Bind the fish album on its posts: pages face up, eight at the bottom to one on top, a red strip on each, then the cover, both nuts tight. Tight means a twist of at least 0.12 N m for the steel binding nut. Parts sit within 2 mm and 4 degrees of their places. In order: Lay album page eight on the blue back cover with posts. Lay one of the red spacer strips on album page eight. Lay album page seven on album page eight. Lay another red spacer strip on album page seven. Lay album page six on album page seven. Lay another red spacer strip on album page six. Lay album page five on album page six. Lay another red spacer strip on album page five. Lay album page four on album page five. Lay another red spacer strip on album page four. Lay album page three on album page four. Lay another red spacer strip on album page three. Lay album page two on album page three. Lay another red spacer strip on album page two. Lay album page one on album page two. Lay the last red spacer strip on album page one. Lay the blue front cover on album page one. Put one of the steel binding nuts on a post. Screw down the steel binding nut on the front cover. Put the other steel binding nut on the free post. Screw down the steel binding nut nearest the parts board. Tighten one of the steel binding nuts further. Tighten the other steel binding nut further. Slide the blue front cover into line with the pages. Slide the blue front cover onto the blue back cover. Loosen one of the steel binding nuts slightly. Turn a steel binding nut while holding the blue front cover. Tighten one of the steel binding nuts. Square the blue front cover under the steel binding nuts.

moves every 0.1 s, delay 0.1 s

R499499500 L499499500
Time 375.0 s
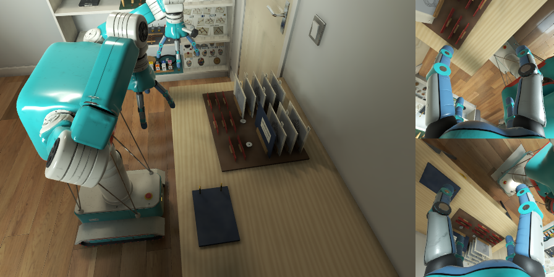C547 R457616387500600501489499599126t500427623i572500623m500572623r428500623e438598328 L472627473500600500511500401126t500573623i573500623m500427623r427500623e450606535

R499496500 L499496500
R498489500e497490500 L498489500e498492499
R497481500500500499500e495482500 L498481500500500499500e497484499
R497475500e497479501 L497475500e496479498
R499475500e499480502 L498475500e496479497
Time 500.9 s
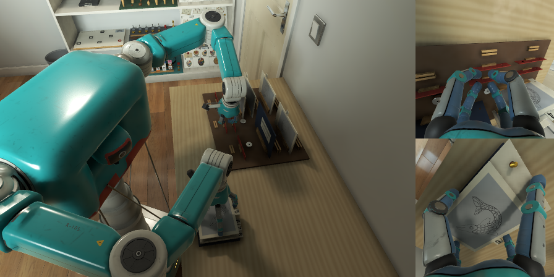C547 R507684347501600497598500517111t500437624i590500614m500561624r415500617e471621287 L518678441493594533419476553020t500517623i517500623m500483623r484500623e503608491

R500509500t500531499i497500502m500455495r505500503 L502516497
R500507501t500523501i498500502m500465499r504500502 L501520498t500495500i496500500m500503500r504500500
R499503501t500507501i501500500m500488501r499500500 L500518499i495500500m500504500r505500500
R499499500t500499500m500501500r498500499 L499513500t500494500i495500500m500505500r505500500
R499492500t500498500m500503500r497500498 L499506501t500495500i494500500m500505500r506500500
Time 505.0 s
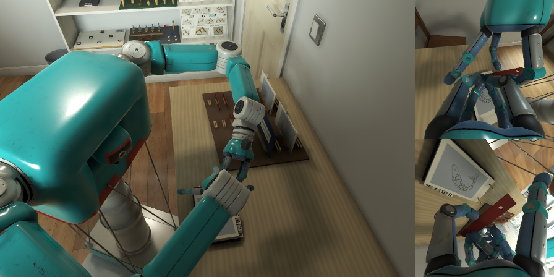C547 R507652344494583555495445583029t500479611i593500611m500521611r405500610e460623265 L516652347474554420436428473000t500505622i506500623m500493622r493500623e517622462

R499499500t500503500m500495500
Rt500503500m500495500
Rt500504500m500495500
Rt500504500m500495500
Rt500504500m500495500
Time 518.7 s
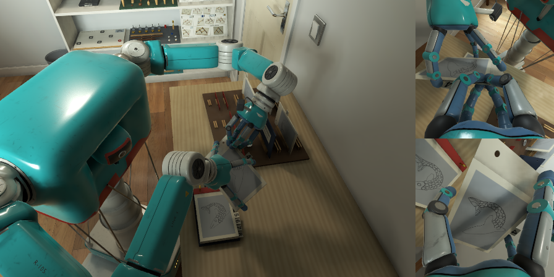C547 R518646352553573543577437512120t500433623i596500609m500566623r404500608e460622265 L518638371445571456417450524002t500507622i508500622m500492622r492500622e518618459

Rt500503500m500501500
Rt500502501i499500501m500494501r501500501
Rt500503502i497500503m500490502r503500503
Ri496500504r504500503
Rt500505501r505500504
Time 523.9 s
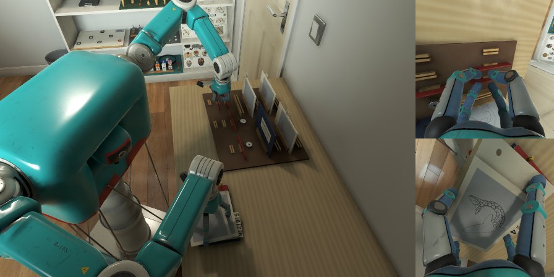C547 R501679340500600499600500500115t500435623i590500614m500563623r415500616e467624277 L512678476494594534419475553020t500517623i517500623m500483623r483500623e476598511

R512500512500503499500
R508499508500502500500
R504499503
R500500500
R498500501
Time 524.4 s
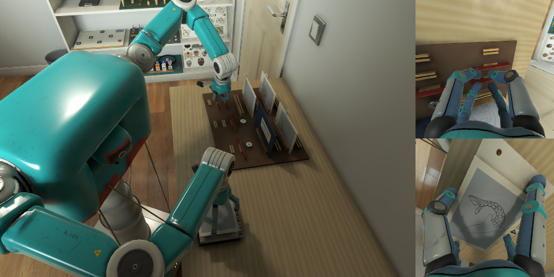C547 R507680345500600499600500494115t500435623i590500614m500563623r415500616e470624285 L512678476494594534419475553020t500517623i517500623m500483623r483500623e476598511

R499499503
R500499501
R501499498
R500499499
R499498503
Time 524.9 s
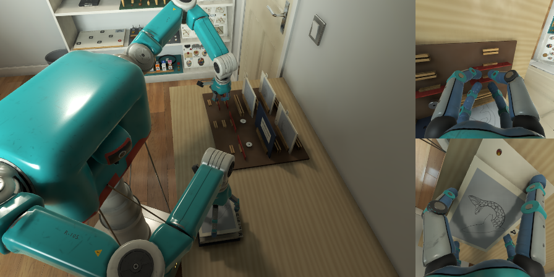C547 R507681345500600499600500494115t500435623i590500614m500563623r415500616e470625285 L512678476494594534419475553020t500517623i517500623m500483623r483500623e476598511

R500498501
R500498498
R499500499
R498501501
hold
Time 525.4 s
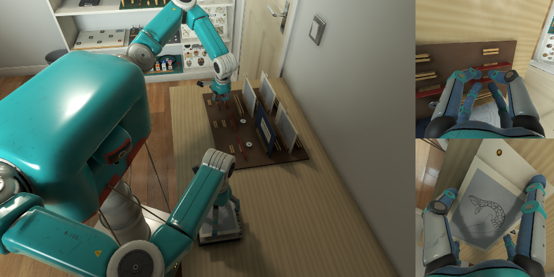C547 R507681345500600499600500494114t500435623i590500614m500563623r415500616e470625285 L512678476494594534419475553020t500517623i517500623m500483623r483500623e476598511

hold
hold
R499500501
R500502500
R500502499
R501501499
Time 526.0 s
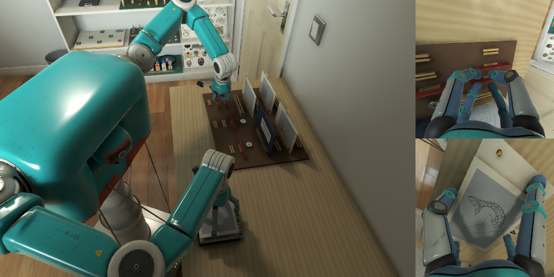C547 R507682345500600499600500494114t500435623i590500614m500563623r415500616e470626285 L512678476494594534419475553020t500517623i517500623m500483623r483500623e476598511

R500500501
R499499503
R499498501
R499498498
R498498500
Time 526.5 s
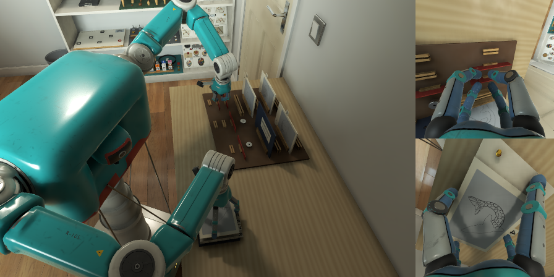C547 R507683345500600499600500494114t500435623i590500614m500563623r415500616e470626285 L512678476494594534419475553020t500517623i517500623m500483623r483500623e476598511

R498499502
R499499501
R499498498
R499498499
R500499501
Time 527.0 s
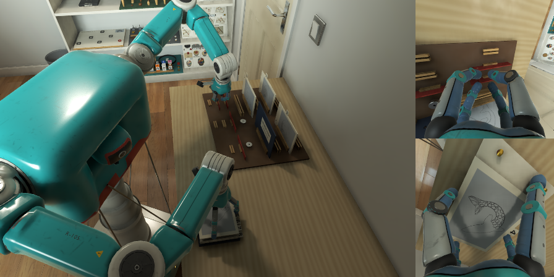C547 R507683345500600499600500494114t500435623i590500614m500563623r415500616e470626285 L512678476494594534419475553020t500517623i517500623m500483623r483500623e476598511

hold
hold
hold
R499502501t500512502m500482502 L500506500
R499506501t500513502m500481502 L501513499
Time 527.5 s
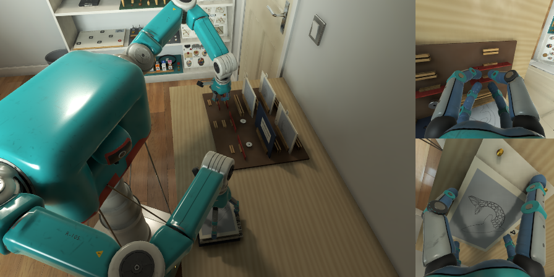C547 R507684345500600499600500494114t500435623i590500614m500563623r415500616e470627285 L512678476494594534419475553020t500517623i517500623m500483623r483500623e476598511

R500505500t500504501m500494501 L501519499
R500502500t500498500m500502500 L500522500t500496500i496500500m500504500r505500500
Rt500497500m500503500 L499516500t500495500
R499498500t500496500m500504500 L499508500t500495500i495500500m500505500r506500500
R499492500t500496500m500505500 L500502500t500495500i495500500m500505500r506500500
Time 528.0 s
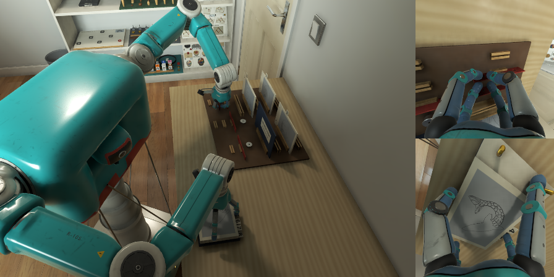C547 R507686345500600499600500494118t500433623i590500614m500565623r415500616e469628285 L512689476494594534419475553014t500513623i514500623m500486623r487500624e479604511

R499484500500499499500t500494500i503500498m500507500r495500497 L500500500t500495500i495500500m500505500r506500500
R499473499502494498500t500496500i505500496r492500495 Lt500495500i495500500m500505500r506500499
R499464497504488497500t500503500i506500495m500495500r490500493 L499497500t500499500i495500500m500505500r502500499
R500464494506479494500t500512500m500488500e494482480 L499491500t500495498i494500497m500506497r508500496
R500470493509471492500i503500497m500488500e490487475 L499483500t500486491i480500487m500519487r522500486
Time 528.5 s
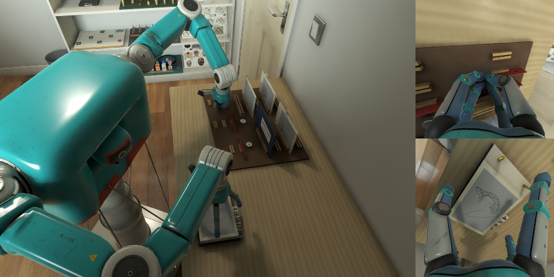C547 R507674344504600503600496508124t500430624i594500610m500568624r406500611e469623282 L512689475494594534419475553005t500509624i509500624m500491624r491500624e479605511

R500473492511466491500t500510499m500489499 L498472497t500477483i470500475m500530475r532500474
R499473492511464491500t500507500m500489500r499500499 L497462492499499501500t500476481i468500471m500531472r534500470
R500473492511464490500t500506500m500488500 L496451478497496502500i470500473m500530474
R500473492511465490500t500505500m500488500 L496445464495492504500t500478483r532500471
R500473491511464490500t500506500m500488497 L498450448492487506500r532500472
